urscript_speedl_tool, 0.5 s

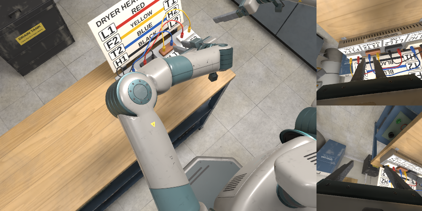R 264 866 732, -56 77 31, -49 0 -87, 120. L 84 883 564, -41 69 59, -82 0 -57, 29. Base. Camera 1008, 0 94 34, 100 0 0

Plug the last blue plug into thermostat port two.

speedl(in_tool([0.000, -0.001, -0.020, 0.00, 0.00, 0.00]), a=5) # right
rq_move(0) # right
speedl(in_tool([0.022, 0.060, -0.081, 0.00, 0.00, 0.00]), a=5) # left
rq_move(99) # left
set_base([0.000, 0.000, 0.000])
